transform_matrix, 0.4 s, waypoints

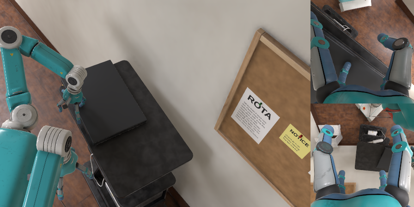R 290 16 1515, 0 0 -100, 0 100 0, 126, tips 0 -73 123, 72 0 123, 0 72 123, -72 0 123. L 148 461 1142, -21 -14 -97, -79 -55 25, 81, tips 0 47 123, 93 0 111, 0 -47 123, -94 0 111. Camera 524 -355 2533, 0 54 -84, 99 10 7
right matrix: -1.000 -0.001 -0.001 0.290 -0.001 1.000 0.000 0.016 0.001 0.000 -1.000 1.515; gripper: 0.126; thumb: 0.000 -0.073 0.123; index: 0.072 0.000 0.123; middle: 0.000 0.072 0.123; ring: -0.072 0.000 0.123
left matrix: 0.573 -0.793 -0.206 0.148 -0.819 -0.555 -0.144 0.461 0.000 0.251 -0.968 1.142; gripper: 0.081; thumb: 0.000 0.047 0.123; index: 0.093 0.000 0.111; middle: 0.000 -0.047 0.123; ring: -0.094 0.000 0.111

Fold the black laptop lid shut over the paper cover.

right matrix: -1.000 -0.001 -0.001 0.290 -0.001 1.000 -0.001 0.016 0.001 -0.001 -1.000 1.515
left matrix: 0.573 -0.795 -0.197 0.148 -0.819 -0.557 -0.138 0.463 0.000 0.240 -0.971 1.136; thumb: 0.000 0.046 0.123; index: 0.095 0.000 0.108; ring: -0.097 0.000 0.108
